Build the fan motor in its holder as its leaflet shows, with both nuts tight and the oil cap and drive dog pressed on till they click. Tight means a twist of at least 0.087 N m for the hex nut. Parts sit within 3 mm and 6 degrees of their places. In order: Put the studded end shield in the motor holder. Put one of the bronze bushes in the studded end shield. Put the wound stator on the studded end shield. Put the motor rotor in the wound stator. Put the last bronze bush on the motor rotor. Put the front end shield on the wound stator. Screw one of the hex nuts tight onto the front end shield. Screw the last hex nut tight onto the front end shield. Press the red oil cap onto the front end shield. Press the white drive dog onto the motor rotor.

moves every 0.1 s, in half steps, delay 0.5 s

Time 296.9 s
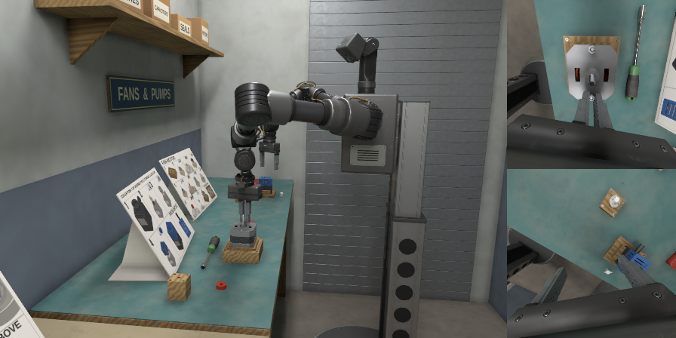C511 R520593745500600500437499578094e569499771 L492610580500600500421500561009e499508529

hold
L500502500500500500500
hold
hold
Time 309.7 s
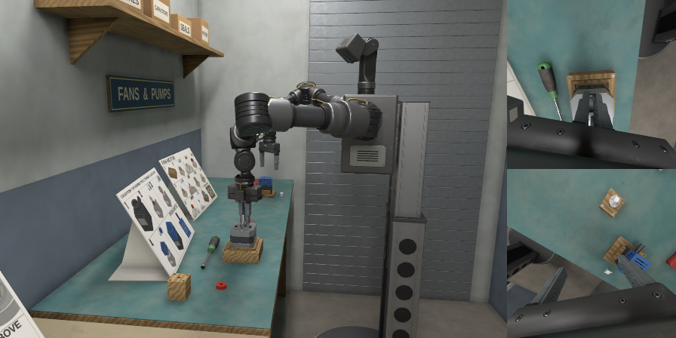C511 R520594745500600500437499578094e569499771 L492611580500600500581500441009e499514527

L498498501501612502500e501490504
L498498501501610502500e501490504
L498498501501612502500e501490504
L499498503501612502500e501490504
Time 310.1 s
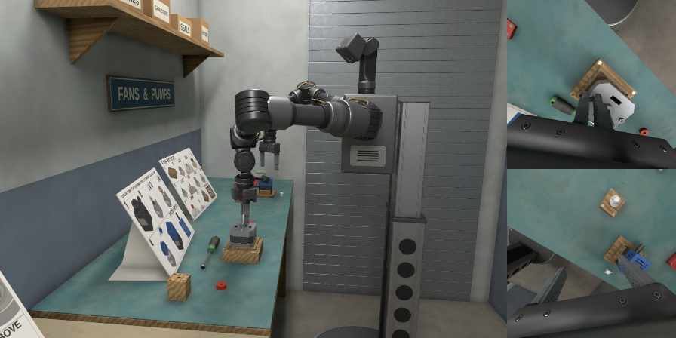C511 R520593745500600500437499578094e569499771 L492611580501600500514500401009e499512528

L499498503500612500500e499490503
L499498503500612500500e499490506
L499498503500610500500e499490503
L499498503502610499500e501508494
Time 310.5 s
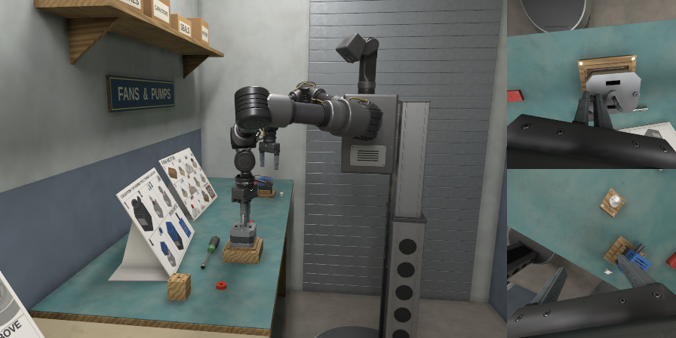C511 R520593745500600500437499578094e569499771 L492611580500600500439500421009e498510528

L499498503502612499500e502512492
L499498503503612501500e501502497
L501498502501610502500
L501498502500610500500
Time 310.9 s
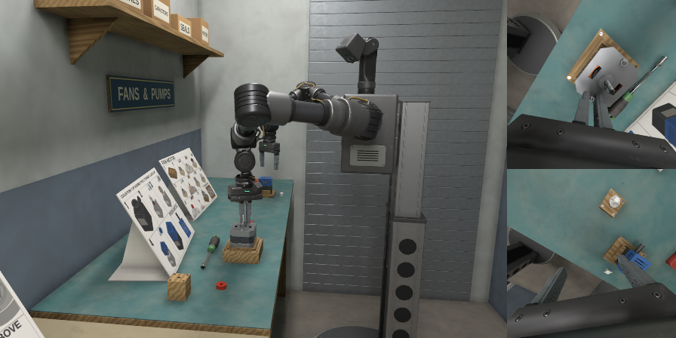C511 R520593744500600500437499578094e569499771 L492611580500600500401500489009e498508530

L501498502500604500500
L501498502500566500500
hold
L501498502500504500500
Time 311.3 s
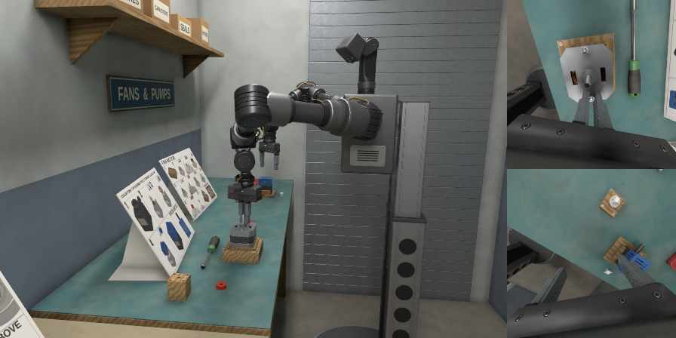C511 R520593744500600500437499578094e569499771 L492611580500600500429500570009e498509529

hold
hold
L501498502500498500514
L501498502500496500508
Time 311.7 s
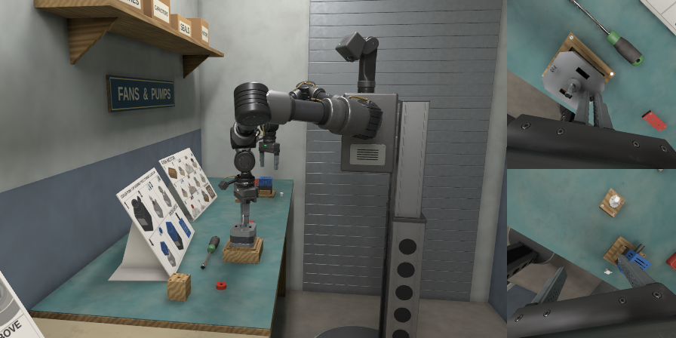C511 R520594745500600500437499578094e569499771 L492611580500600500471500596009e498508529

L501498502500492500500
L500500500500484500500
L502500499500450500500
L501500497500414500500e502504496
L501500497500394500500e502504496
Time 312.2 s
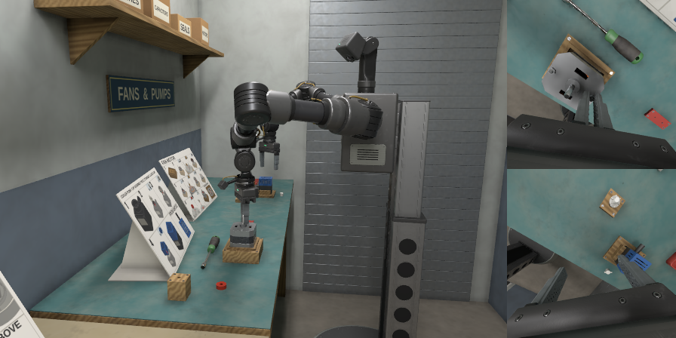C511 R520594745500600500437499578094e569499771 L492611580500600500470500595022e498508530

L500500500500390500500e501506494
L500498500500390500500e499508496
L500500500500390500500e499508496
L498500501500390500500e499508496
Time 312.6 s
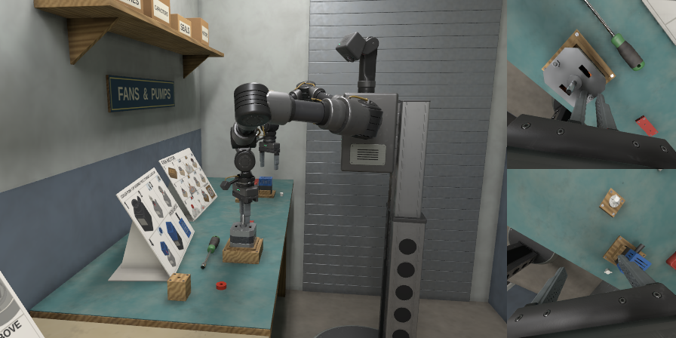C511 R520594745500600500437499578094e569499771 L492611580500600500440500580017e498509529

L500502500500390500500e501510494
L500500500500390500500e501508494
L502500499500390500500e501508494
L500498500500388500500e501508497
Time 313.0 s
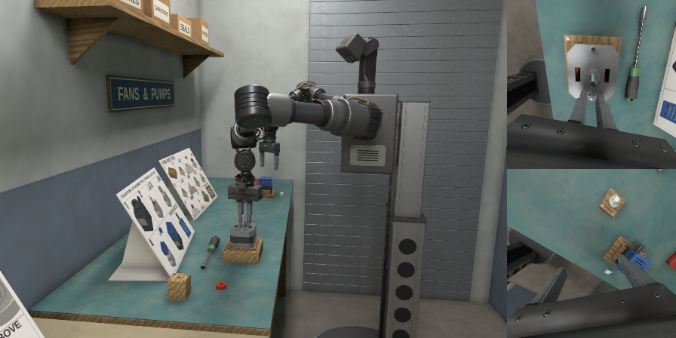C511 R520594745500600500437499578094e569499771 L492611580500600500400500502017e498510528

L500500500500388500500e501510497
L500500500500390500500e501510497
L502500499500390500500e501508497
L502500499500388500500e501508497
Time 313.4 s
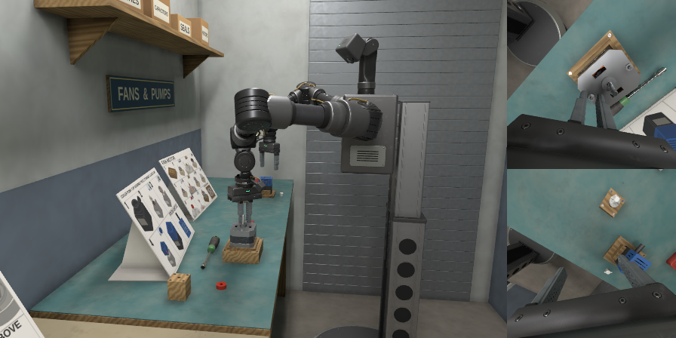C511 R520594745500600500437499578094e569499771 L492611580500600500428500431017e499512527

L500500500500388500500e499508496
L500500500500390500500e501510497
L500500500500390500500e501508497
L502502499499390498500e499510496
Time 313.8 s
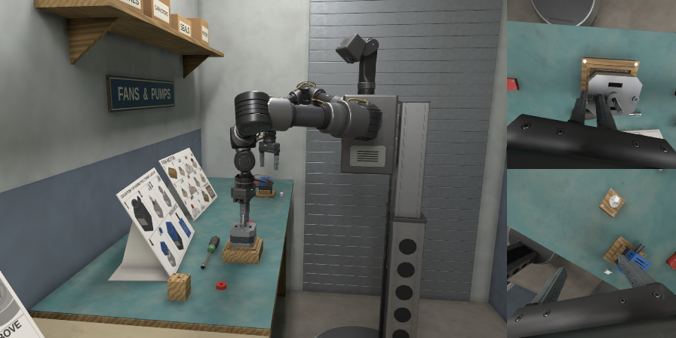C511 R520594745500600500437499578094e570500771 L492611580500600500499500400017e499514526

L501500502500390500500e499506498
L500502500500390500500e501508497
L500502500500390500500e501510497
L500498500500390500500e501506497
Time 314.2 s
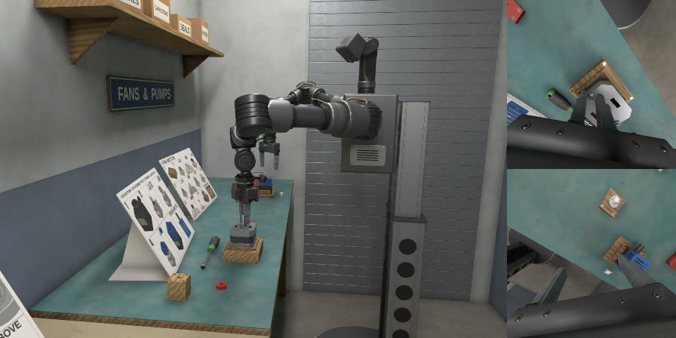C511 R520594745500600500437499578094e570500771 L492611580500600500564500423017e499516526

L500500500500388500500e499490503
L500502500500388500500e498488501
L500498500500396500500e500494500
L499500503500436500500
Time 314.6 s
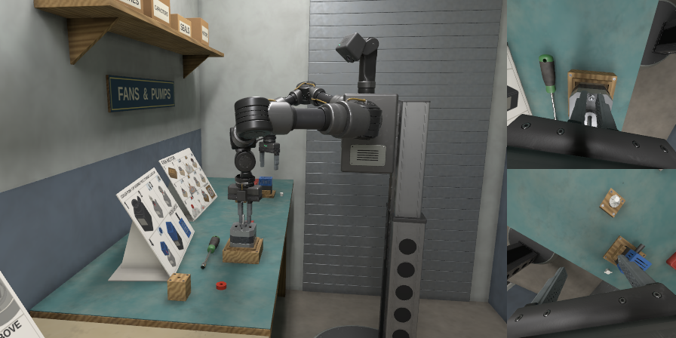C511 R520594745500600500437499578094e569500771 L492611580500600500600500491017e499518525

L500502500502476499500
L500498500502496499500
hold
hold
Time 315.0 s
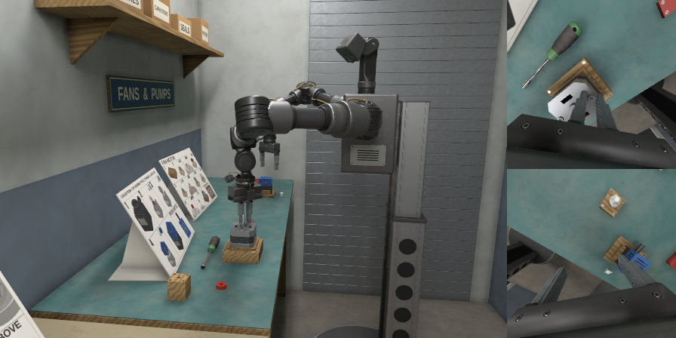C511 R520593745499600500437499578094e569499771 L492611580500600500576500565017e499516526

L500500500500502500483
L500500500500504500500
L500500500500508500500
L500500500500516500500
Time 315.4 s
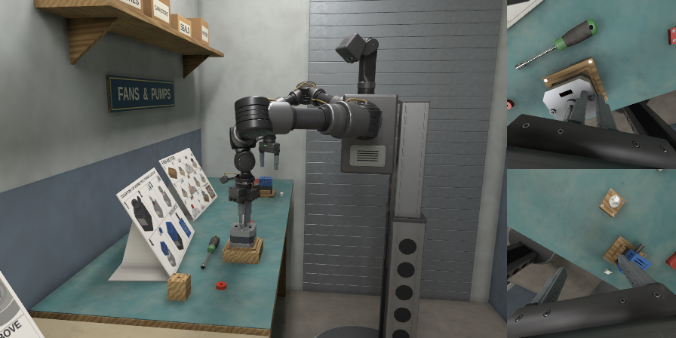C511 R520593745500600500437499578094e569499771 L492611580500600501568499573017e499517525

L500500500498550501500
L500500500498586501500
L500500500500606500500e499492503
L500500500500610500500e498486501
L500500500501610502500e499488503
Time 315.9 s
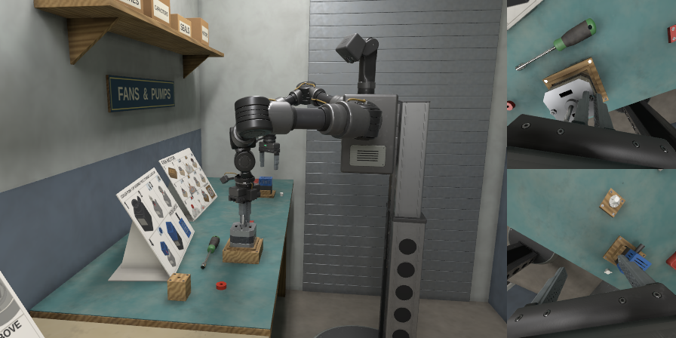C511 R520594745500600500437499578094e569499771 L492611580500600501572499570010e499517525

L500500500501612502500e499488503
L500500500500610500500
L500500500500610500500
L500500500500610500500
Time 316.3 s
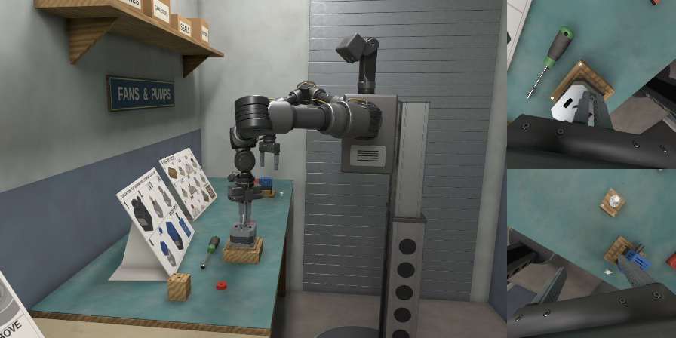C511 R520594745500600500437499578094e569499771 L492611580500600500600500507009e499515526

L498500501500610500500e499488506
L498500501501610502500e500486507
L498500501501610502500
L498500501501610502500
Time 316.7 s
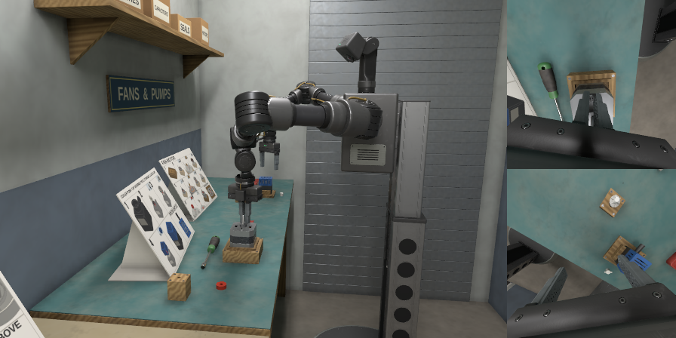C511 R520594745500600500437499578094e569499771 L492611580500600500574500433009e499514527

L498500501500610500500
L498498501500608500500e499488506
L498498501501610502500e500486507
L499498503501612502500e501488504
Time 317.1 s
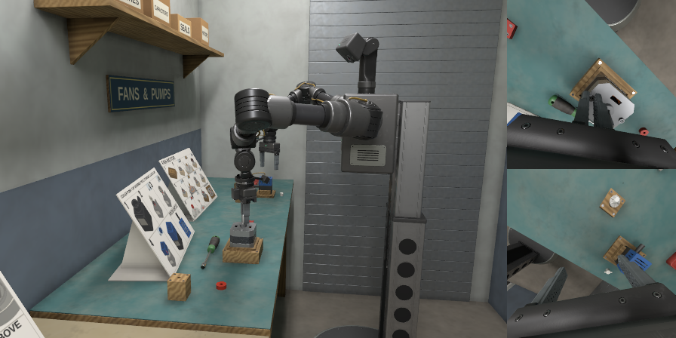C511 R520594745500600500437499578094e569499771 L492611580500600500514500401009e499511528

L499498503501612502500e499490503
L499498503502610499500e499492503
L499498503502610499500e501506494
L499498503500610500500e502512492
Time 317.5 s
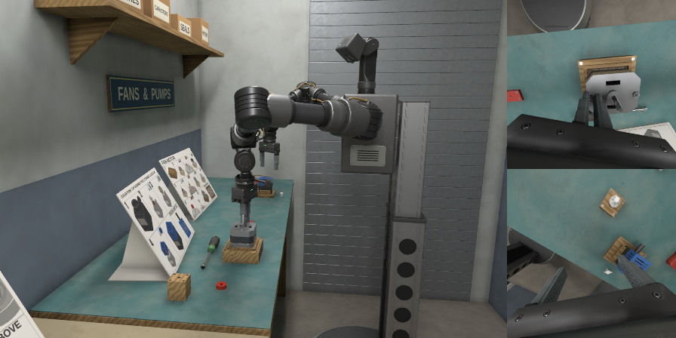C511 R520593744500600500437499578094e569499771 L492611580500600500440500420009e498510529

L499498503501610502500e501504497
L499498503501610502500e500494500
L501498502500610500500e499490503
L501498502500610500500e501490504
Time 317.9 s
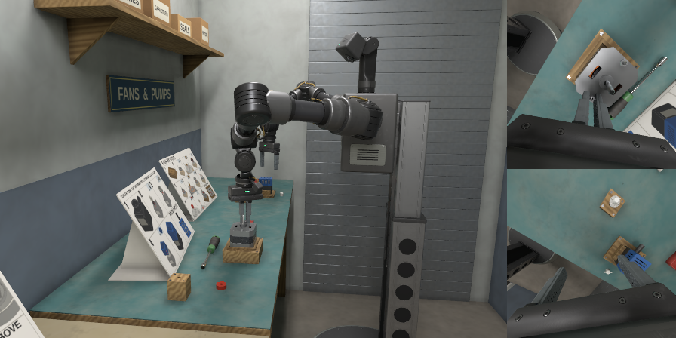C511 R520593744500600500437499578094e569499771 L492611580500600500401500488009e498509529

L501498502500604500500e501490504
L501498502500566500500e499494503
L501498502500526500500e499496503
hold
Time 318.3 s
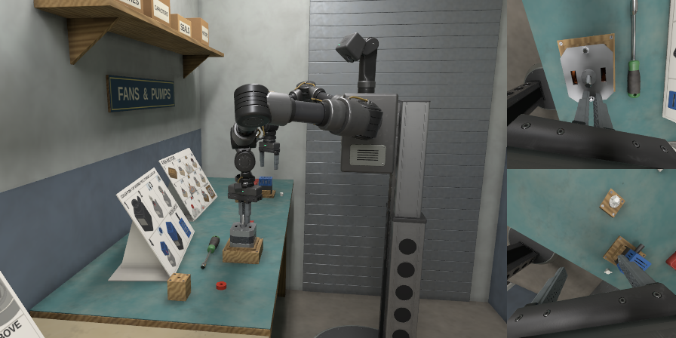C511 R520593744500600500437499578094e569499771 L492611580500600500422500563009e498509529

hold
hold
L501498502502498499514
L501498502502494499508
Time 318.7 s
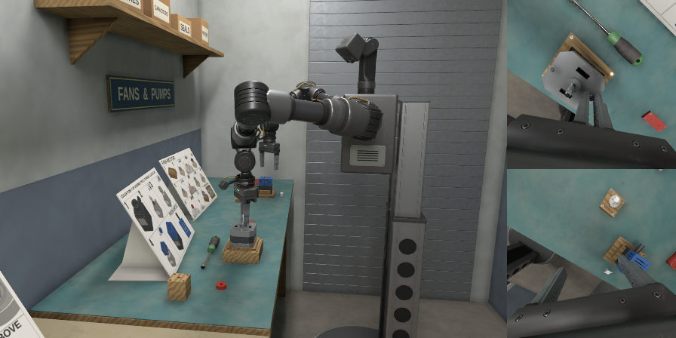C511 R520593745500600500437499578094e569499771 L492611580500600500470500595009e498507530

L500498500500492500500
L500500500500484500500
L500502500500450500500
L499502498499412498500
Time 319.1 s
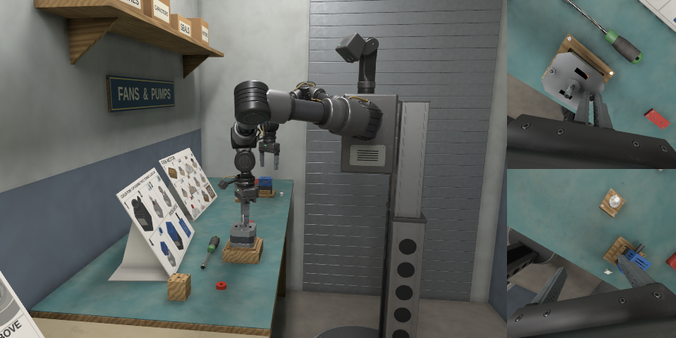C511 R520594745500600500437499578094e569499771 L492611580500600501470499595019e498507530

L501500497499394498500
L502498499500388500500e501506497
L503500501500390500500e501504497
L499500503500388500500e501506497
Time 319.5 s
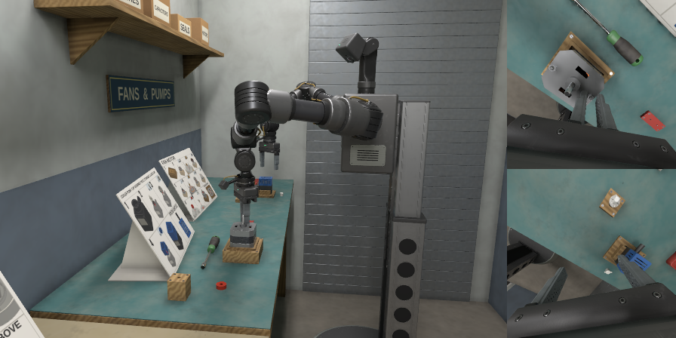C511 R520594745500600500437499578094e569499771 L492611581500600501454499589017e498508529

L500500500500390500500e501510497
L500498500500390500500e501508497
L502500499500390500500e501508497
L502502499500390500500
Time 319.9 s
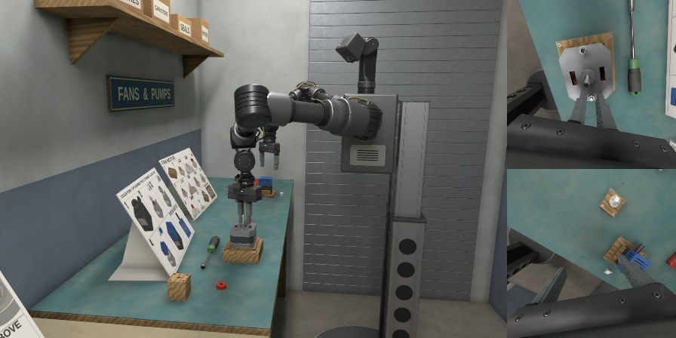C511 R520594745500600500437499578094e569499771 L492611580500600500405500531017e498510529

L500500500500392500500
L500500500500390500500
L500500500499388498500
L500500500499388498500e499504498
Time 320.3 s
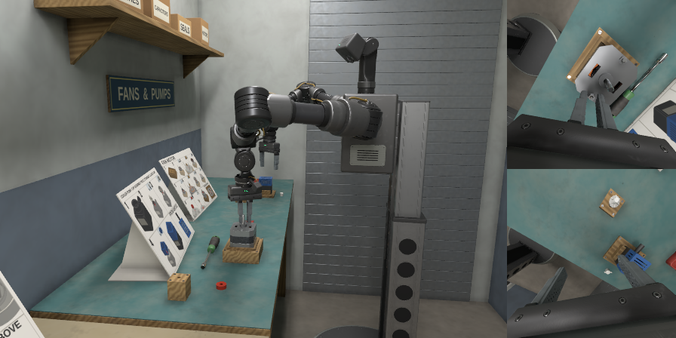C511 R520594745500600500437499578094e569500771 L492611580500600500412500453017e499511528

L500500500500390500500e500502500
L500498500500390500500e501504497
L502500499500390500500e501508497
L500500500500388500500
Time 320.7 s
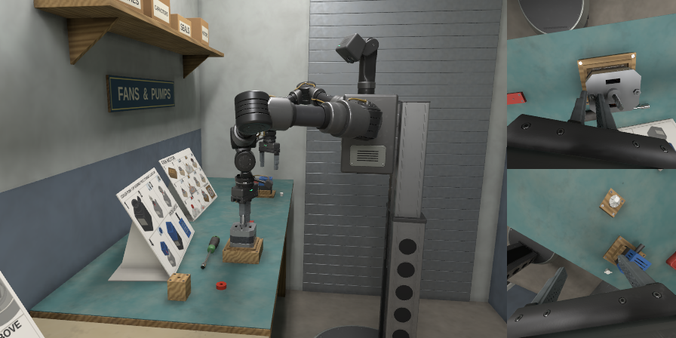C511 R520594745500600500437499578094e569500771 L492611580500600500480500402017e499514526

L500502500500388500500
L500500500500390500500
L500498500499390498500e500504500
L500500500499390498500e499502498
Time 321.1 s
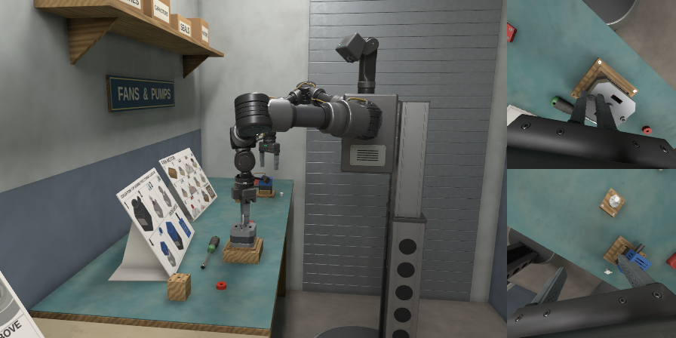C511 R520594745500600500437499578094e569499771 L492611580500600501557500418017e499515526

L500498500500388500500e501504502
L500500500500390500500e500502500
L500500500500388500500e499492503
L500498500500396500500e499488503
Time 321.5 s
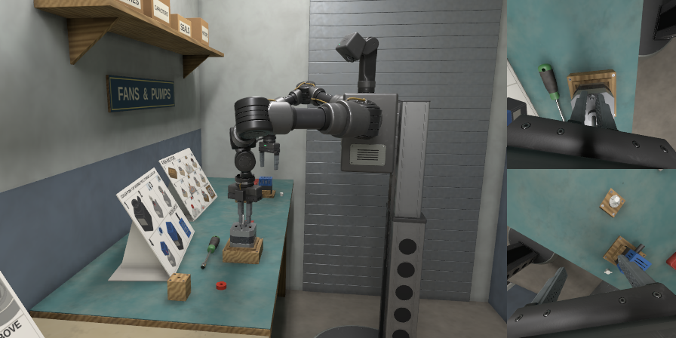C511 R520594745500600500437499578094e569499771 L492611580500600500596500473017e499517525

L502500499500434500500e500496500
hold
L500502500500496500500
hold
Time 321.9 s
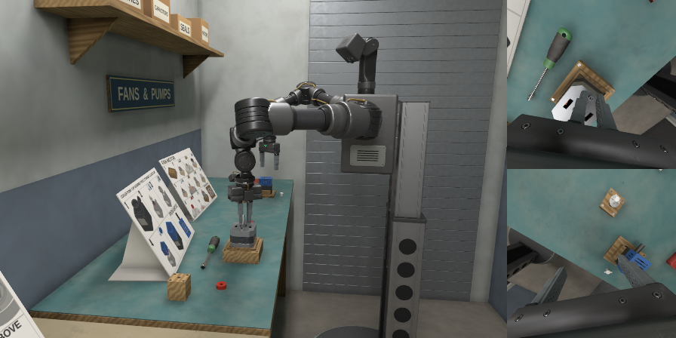C511 R520593745499600500437499578094e569499771 L492611580500600500586500551017e499517526

hold
L500500500500502500483
L500500500500504500500
L500500500500508500500
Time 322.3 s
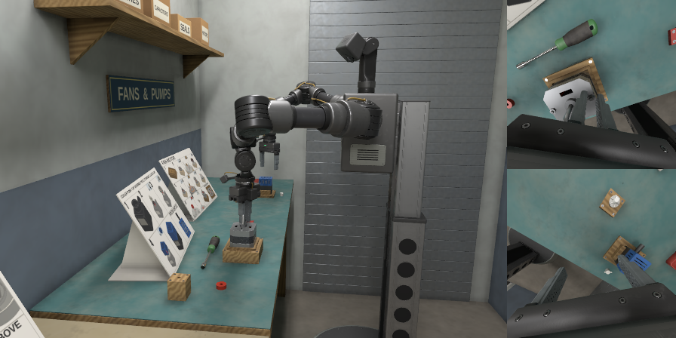C511 R520594745500600500437499578094e569499771 L492611580500600500568500574017e499516526

L502500499500516500500
L502500499500550500500
L502500499500586500500
L500500500500606500500e499488503
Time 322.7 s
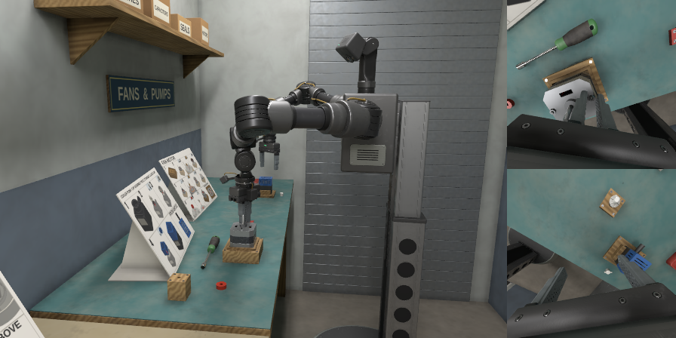C511 R520594745500600500437499578094e569499771 L492611580500600500569500573017e499516526

L500500500500610500500e499486506
L500500500500612500500e499488506
L500500500500610500500e499490503
L500500500500610500500e499492503
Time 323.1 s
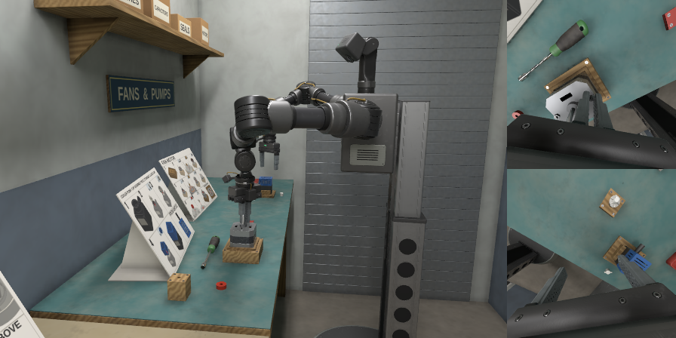C511 R520594745500600500437499578094e569499771 L492611580500600500593500537009e499516526

L499500498500610500500e499492503
L499498498501610502500e501490504
L497498499501610502500
L497498499501612502500
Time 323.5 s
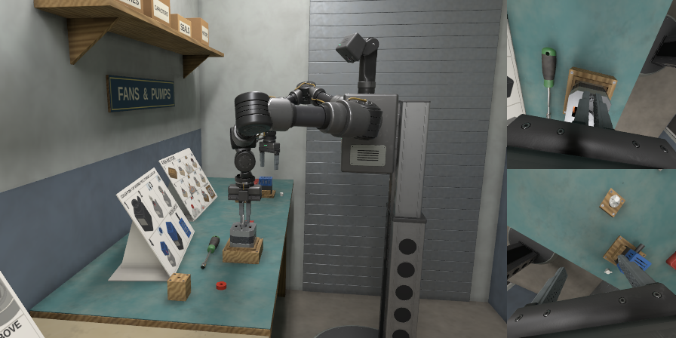C511 R520594745500600500437499578094e569499771 L492611580500600500595500468009e499514527

L498498501501610502500
L498498501501608502500e499488510
L498498501501612502500e499486510
L498498501501612502500e500488507
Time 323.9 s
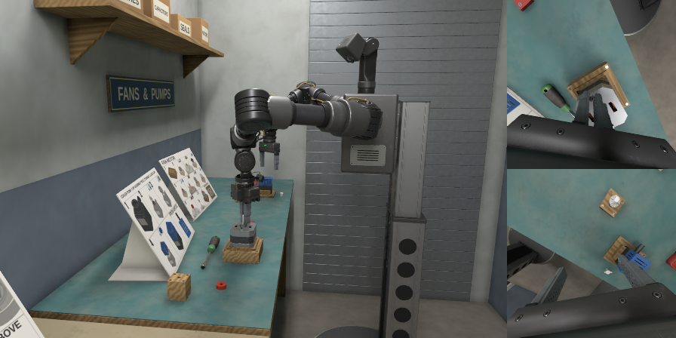C511 R520594745500600500437499578094e569499771 L492611580501600500534500406009e499512527

L497498502501612502500e499490506
L497498502501610502500e499490506
L498498504501610502500
L499498503501610502500e501508494
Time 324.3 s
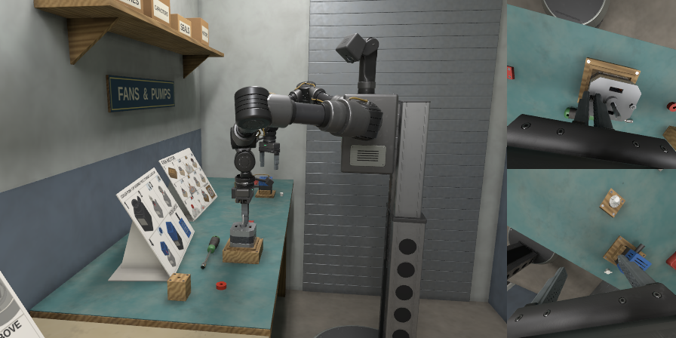C511 R520593744500600500437499578094e569499771 L492611580501600500467500406009e499510528

L499498503500610500500e502512492
L499498503502612499500e502504499
L499498503502608499500e501494502
L501498504501588502500e499492503
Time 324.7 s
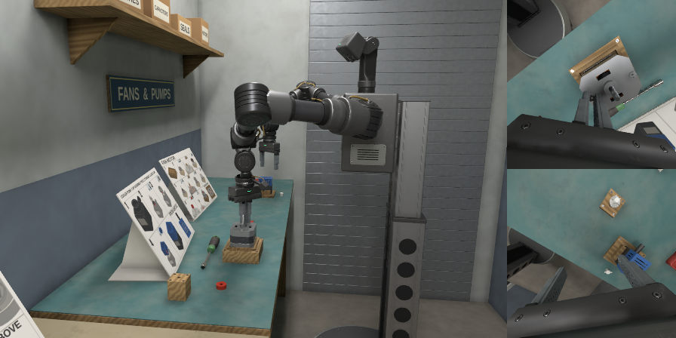C511 R520593744500600500437499578094e569499771 L492611580500600500409500459009e498508529

L501498504500570500500e498494501
L501498502500562500500e499494503
L501498502500560500500e500494500
L500498500500558500500e501494502
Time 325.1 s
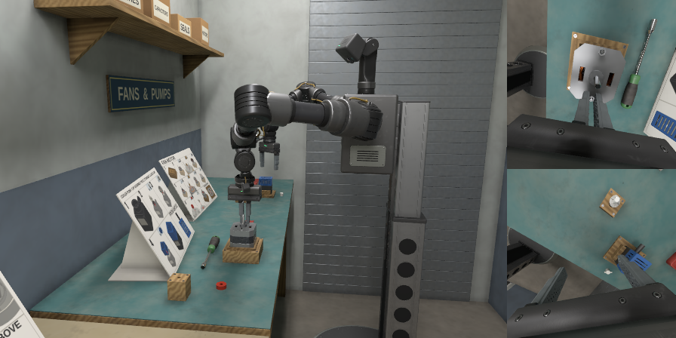C511 R520593745500600501437499578094e570500771 L492611580500600500409500542009e498509529

L498498501500554500500e500494500
L498498501500536500500e500494500
hold
hold
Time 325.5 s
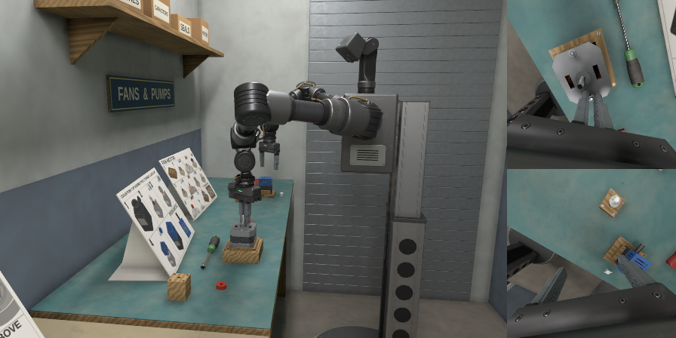C511 R520594745500600500437499578094e569499771 L492611580500600500433500574011e498508530

hold
L500498500500498500515
L500498500500498500508
hold
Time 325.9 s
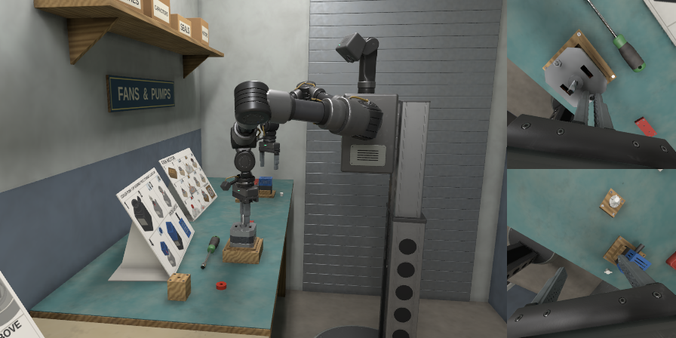C511 R520594744500600500437499578094e569499771 L492611580500600500454500589010e498507530

L500500500500500500500
hold
hold
hold
hold
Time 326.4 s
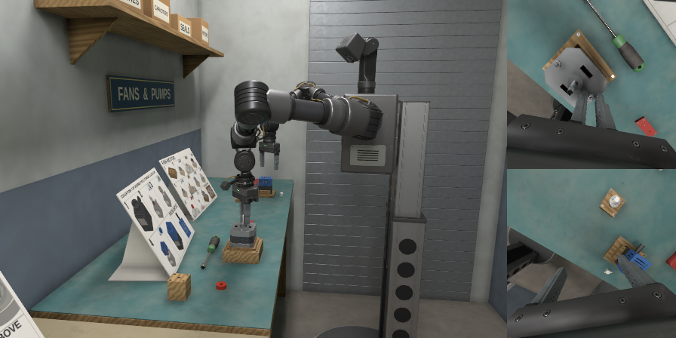C511 R520594745500600500437499578094e569499771 L492611580500600500454500589023e498507530

hold
L500500500500494500500
L500500500500462500500
L500500500500428500500
L502500499500410500500
L500500500500414500500e501504497
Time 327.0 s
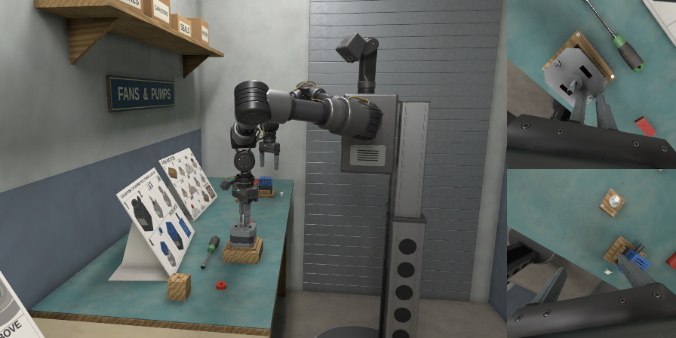C511 R520594745500600500437499578094e569499771 L492611580500600500454500589018e498507530

L500500500500444500500
hold
hold
L502500499500500500482
